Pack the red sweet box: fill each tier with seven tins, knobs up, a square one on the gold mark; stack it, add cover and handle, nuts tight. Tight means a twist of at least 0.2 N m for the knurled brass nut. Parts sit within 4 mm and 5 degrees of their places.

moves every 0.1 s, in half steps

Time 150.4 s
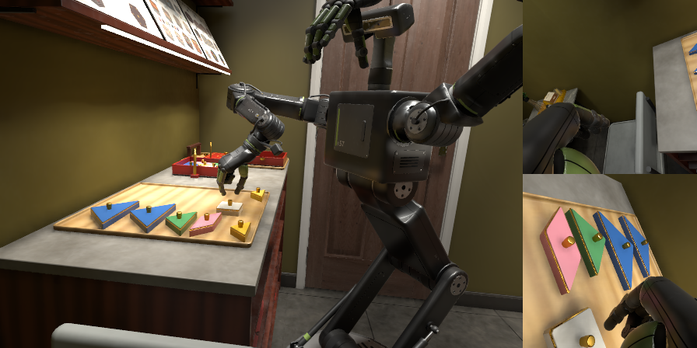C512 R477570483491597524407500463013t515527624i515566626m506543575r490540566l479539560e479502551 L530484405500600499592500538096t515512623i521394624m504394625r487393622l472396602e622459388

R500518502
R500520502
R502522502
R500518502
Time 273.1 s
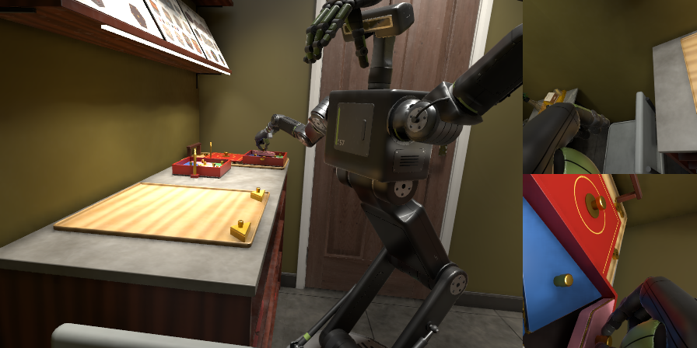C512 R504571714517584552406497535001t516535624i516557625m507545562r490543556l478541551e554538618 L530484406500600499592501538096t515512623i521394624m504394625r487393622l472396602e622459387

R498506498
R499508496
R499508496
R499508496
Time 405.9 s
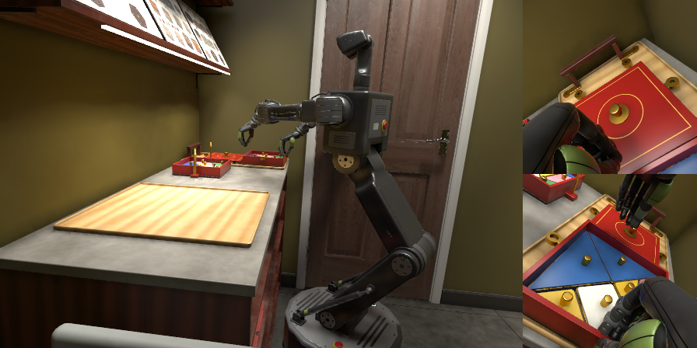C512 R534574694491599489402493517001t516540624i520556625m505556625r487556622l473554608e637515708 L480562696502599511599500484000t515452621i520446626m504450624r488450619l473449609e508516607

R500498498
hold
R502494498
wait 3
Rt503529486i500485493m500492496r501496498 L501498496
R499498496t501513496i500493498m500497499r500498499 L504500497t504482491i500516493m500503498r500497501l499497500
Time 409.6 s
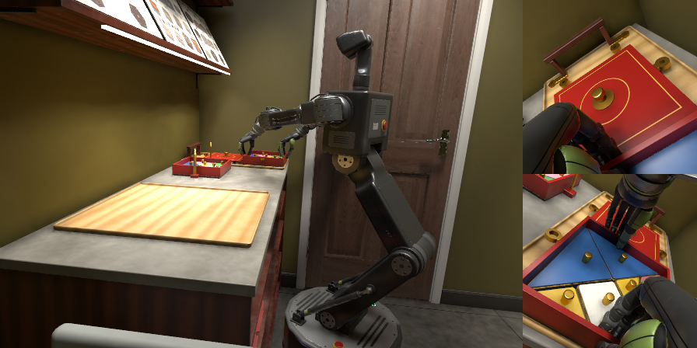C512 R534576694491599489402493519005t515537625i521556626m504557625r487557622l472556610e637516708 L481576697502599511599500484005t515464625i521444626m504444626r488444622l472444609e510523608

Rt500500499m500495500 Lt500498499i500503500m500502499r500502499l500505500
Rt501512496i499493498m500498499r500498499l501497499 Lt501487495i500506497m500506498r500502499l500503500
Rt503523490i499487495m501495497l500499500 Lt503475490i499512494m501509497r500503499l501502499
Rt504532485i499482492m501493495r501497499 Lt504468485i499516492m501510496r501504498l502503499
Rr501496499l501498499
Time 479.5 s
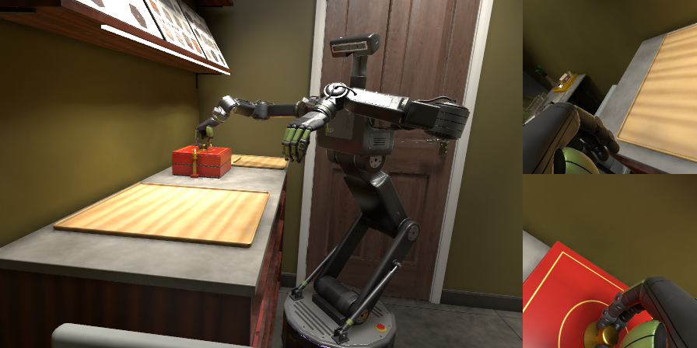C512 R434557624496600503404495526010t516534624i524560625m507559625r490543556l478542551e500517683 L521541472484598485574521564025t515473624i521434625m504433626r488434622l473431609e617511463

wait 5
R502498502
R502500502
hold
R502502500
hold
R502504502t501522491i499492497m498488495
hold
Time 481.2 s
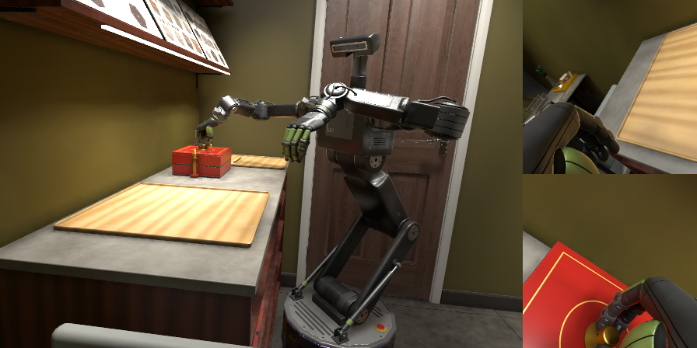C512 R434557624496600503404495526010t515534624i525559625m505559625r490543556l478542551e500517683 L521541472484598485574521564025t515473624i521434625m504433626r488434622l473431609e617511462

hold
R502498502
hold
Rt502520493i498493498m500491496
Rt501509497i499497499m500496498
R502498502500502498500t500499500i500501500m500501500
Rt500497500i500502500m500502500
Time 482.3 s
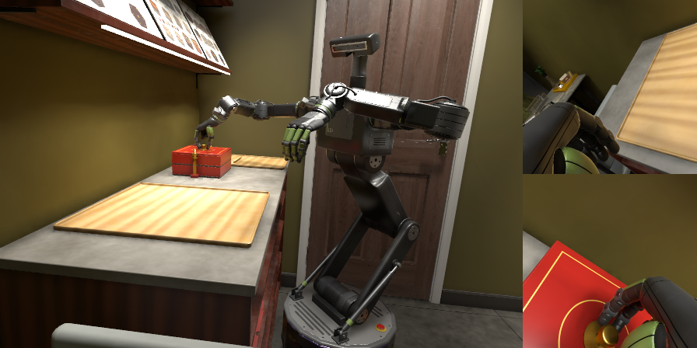C512 R434557624496600503404495527028t515526624i525568625m505568626r490542558l478541552e500517683 L521541472484598485574521564025t515473624i521434625m504433626r488434622l473431609e617511462

Rr500497504l501498504
Rr500498504l501499504
Rl501499504
R502494502l500500503
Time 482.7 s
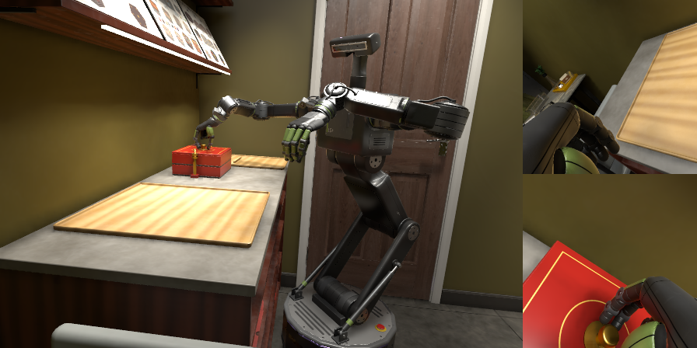C512 R434557624496600503404495527031t515524624i524569625m506570626r490539564l479539558e500517683 L521541472484598485574521564025t515473624i521434625m504433626r488434622l473431609e617511462

R502490502r500500502
R502484500
R502480500r500501501
R502474502r500501501
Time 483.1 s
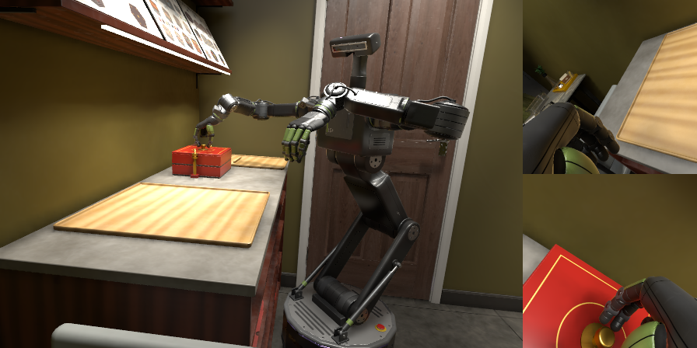C512 R434555624496600503404495527031t515524624i524569625m506570626r490539565l478539559e499516683 L521541472484598485574521564025t515473624i521434625m504433626r488434622l473431609e617511462

R501470506
R499470508
R498472513
R496476523
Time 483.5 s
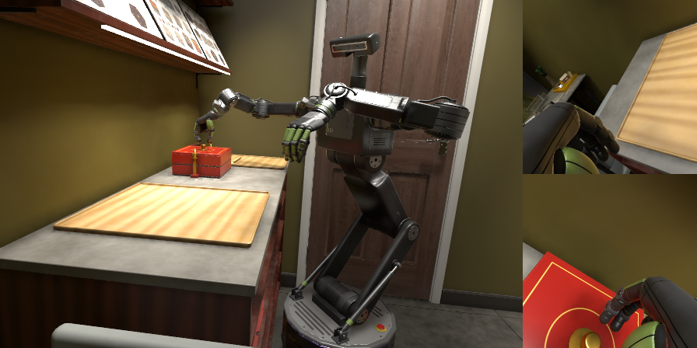C512 R434549625496600503404495527031t515524624i524569625m506570626r490540566l478539559e500515683 L521541472484598485574521564025t515473624i521434625m504433626r488434622l473431609e617511462

R494480536500498502500
R493486552501498506500
R490488569501498508500
R487488582501496508500
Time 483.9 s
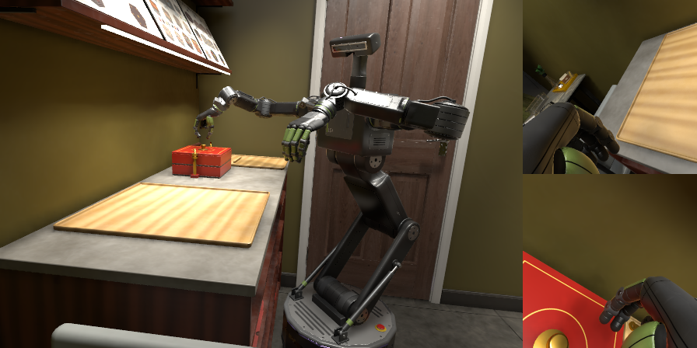C512 R432546636493600504404492526031t515524624i524569625m506570626r490540566l478539559e505514690 L521541472484598485574521564025t515473624i521434625m504433626r488434622l473431609e617511462

R484490590499496508500
R484494592500496510500
R484494590500496510500
R481496587501496508500
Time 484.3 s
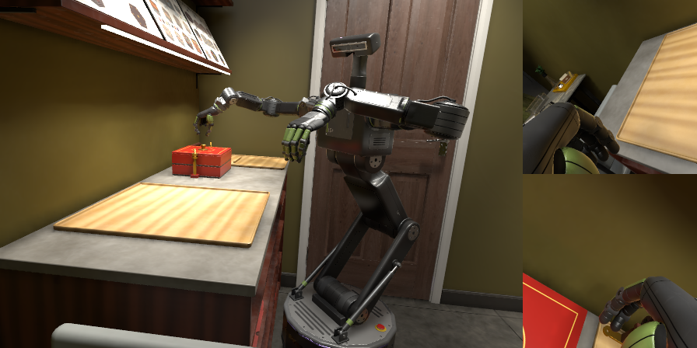C512 R428545655486599504404485522031t515524624i524569625m506570626r490540566l478539559e515512700 L521541472484598485574522564025t515473624i521434625m504433626r488434622l473431609e617511462

R479500585501496508500
R479506587501498508500
R478510591501498508500
R477512594500498510500
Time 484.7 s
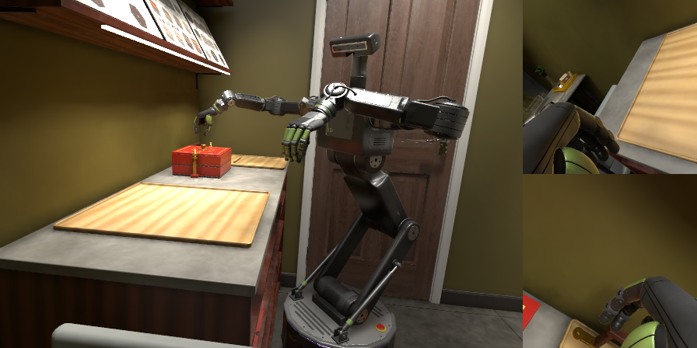C512 R422546675481598505404480520031t515524624i524569625m506570626r490540566l478539559e523511706 L521541472484598485574521564025t515473624i521434625m504433626r488434622l473431609e617511462

R476512592500498510500
R475514586501498508500
R476514578501498508500
R480514567501498506500
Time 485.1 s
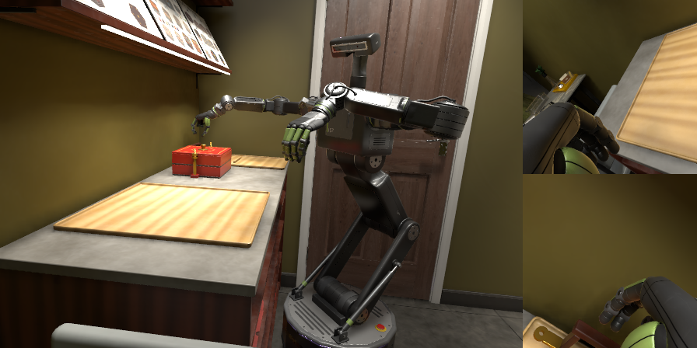C512 R416550693475597504405475518031t515524624i524569625m506570626r490540566l478539559e526510708 L521541472484598485574522564025t515473624i521434625m504433626r488434622l473431609e617511462

R484514556501498504500
R486514543501500504500
R486516533501500504500
R487516527
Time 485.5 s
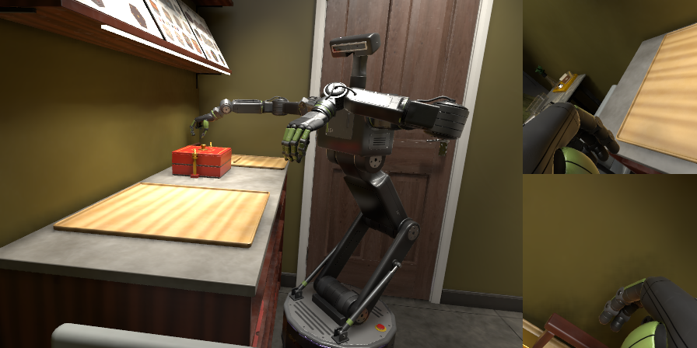C512 R412554704473596504405472517031t515524624i524569625m506570626r490540566l478539559e525511707 L521541473484598485574522564025t515473624i521434625m504433626r488434622l473431609e617511462

R488518523
R490520522500500502500
R491520520
R493518518
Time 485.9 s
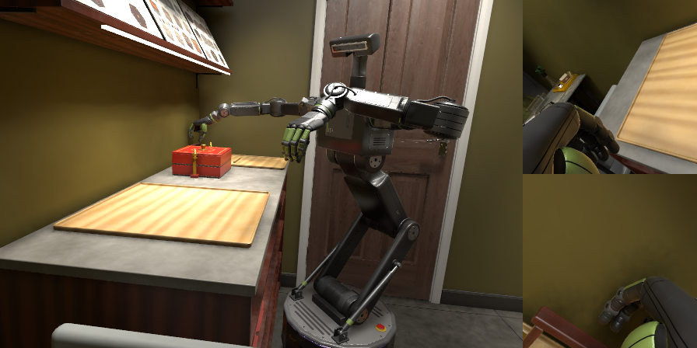C512 R409559709472596504406471517031t515524624i524569625m506570626r490540566l478539559e522513706 L520541473484598485574521564025t515473624i521434625m504433626r488434622l473431609e617511462

R494514513
R496510509500500502500
R495510507m500502500
hold
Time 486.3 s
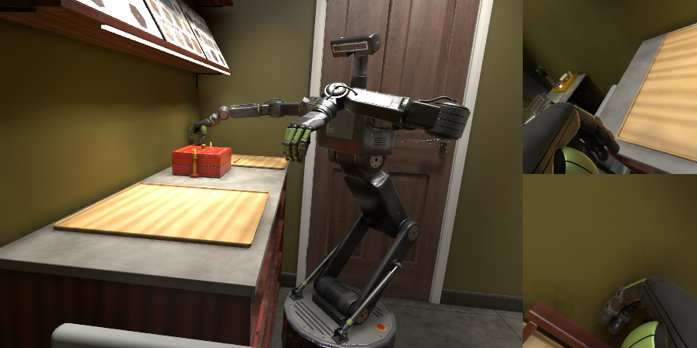C512 R408561711470595505406470517029t515524624i524569625m506567625r490540566l478539559e521514705 L521541472484598485573522564025t515473624i521434625m504433626r488434622l473431609e617511462

hold
R502502502m500504500
R508502501m500505500
R520498496499500496500
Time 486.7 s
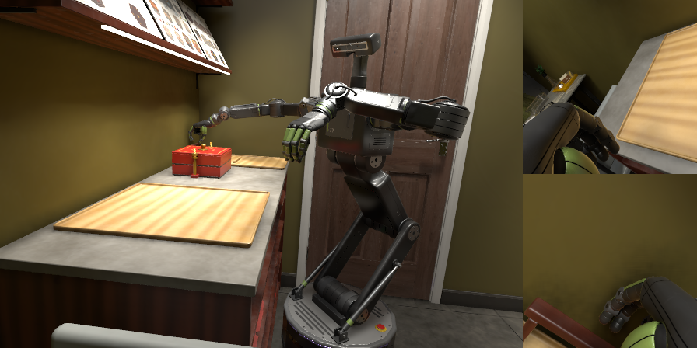C512 R409562711470595505406470517030t515524624i524569625m506569625r490540566l478539559e522513705 L521541472484598485574522564025t515473624i521434625m504433626r488434622l473431609e617511462

R530494495m500503501
R533492494m500500501
R533492494m500498500
R528494495
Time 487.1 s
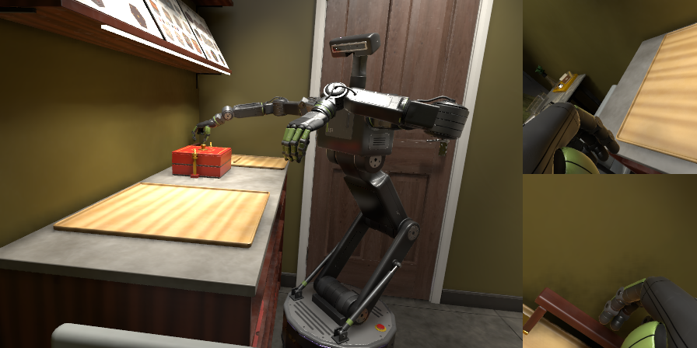C512 R415561710471596505406471517031t515524624i524569625m506571626r490540566l478539559e527510709 L521541473484598485574522564025t515473624i521434625m504433626r488434622l473431609e617511463

R520496496500500498500
hold
R504496499
hold
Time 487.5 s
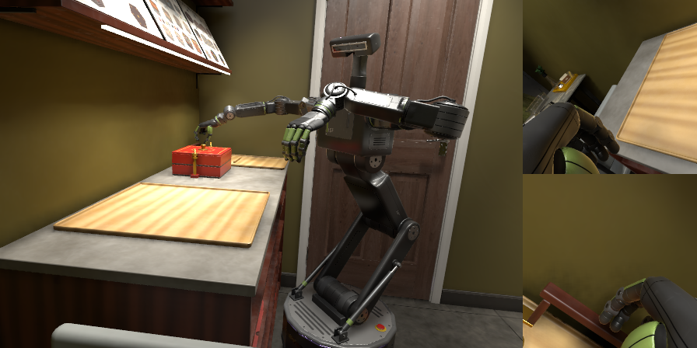C512 R417561710472596505406472517030t515524624i524569625m506569625r490540566l478539559e529509710 L521541473484598485574522564025t515473624i521434625m504433626r488434622l473431609e617511462

R504496497
hold
hold
hold
Rt500496501i499505501m500496498
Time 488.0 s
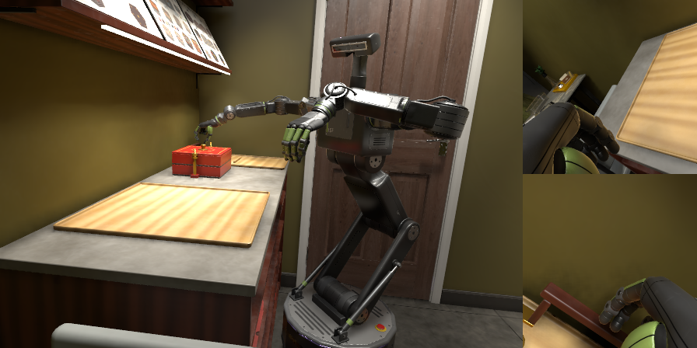C512 R417561710472596505406472517030t515524624i524569625m506569625r490540566l478539559e529509710 L521541473484598485574522564025t515473624i521434625m504433626r488434622l473431609e617511462

Rt500485502i497517502m499484487
Rt500473501i495528501m499474467
Rt500472499i495529498m500481461
Rt500477497i494519496m501491469
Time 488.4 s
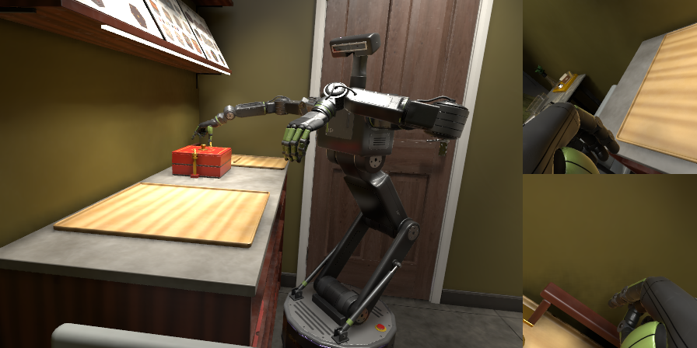C512 R417561710472596505406472517061t515496625i519600626m506544588r490540566l478539559e529509710 L521541473484598485574522564025t515473624i521434625m504433626r488434622l473431609e617511462

Rm501499481
hold
Rm500500495
Rt500502500i499497501
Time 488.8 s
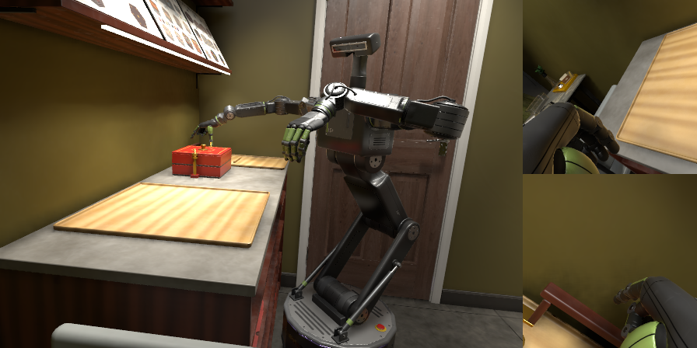C512 R417561710472596505406472517072t515488623i516605624m506544575r490540566l478539559e529509710 L521541473484598485574522564025t515473624i521434625m504433626r488434622l473431609e617511462

R502496500t500512502i499482502
R500496500t500516501
R498496500t500515501i500487501
R496496499t500511500i500490500
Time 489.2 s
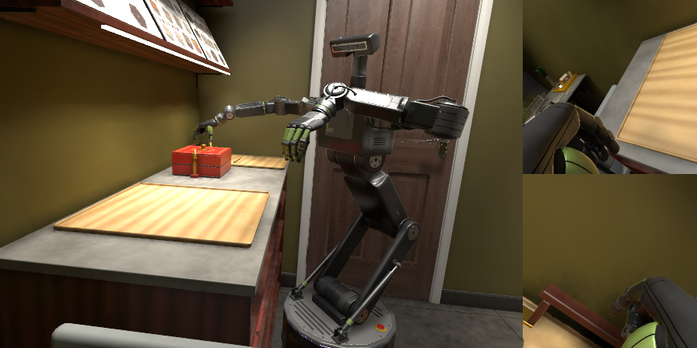C512 R416561710472596505405472517046t515504625i515587626m506544575r490540566l478539559e528510709 L521541473484598485574522564025t515473624i521434625m504433626r488434622l473431609e617511462

R492496499t500513500i500490500
R492496501t500513500i500490500
R492496501t500511500i500488500
R492498499t500509500i500494500
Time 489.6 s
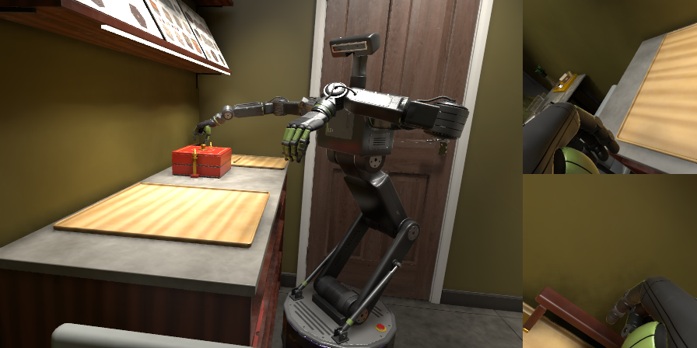C512 R414561710472596505405472517025t515518625i515574626m506544575r490540566l478539559e526511708 L521541473484598485574522564025t515473624i521434625m504433626r488434622l473431609e617511462

R490498500t500508500i500493500
R490496502t501504499i501492498m500500499r500500499
R492498499t500502500i500497500m500500499r499500500
R492498499t500505499i500493499r500500499
